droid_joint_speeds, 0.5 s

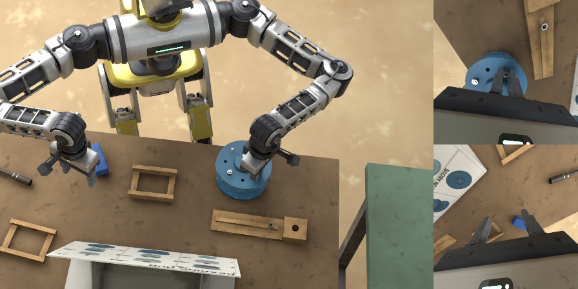R joints 86 68 -65 118 -81 110 -83, 362 -294 961, 0 0 -100, -72 -70 0, 65. L joints 84 39 -76 103 88 -101 99, 437 153 897, 0 0 -100, 58 -81 0, 12. Torso joints 316. Base. Camera 1249 -288 2466, -50 20 -84, 28 96 6

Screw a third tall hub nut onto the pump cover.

[0.00, 0.00, 0.00, 0.00, 0.00, 0.00, 0.00, 0.41, -0.01, 0.00, 0.02, 0.00, 0.00, 0.00, -1.02, 1.00, 0.000, 0.000, 0.000, 0.000]
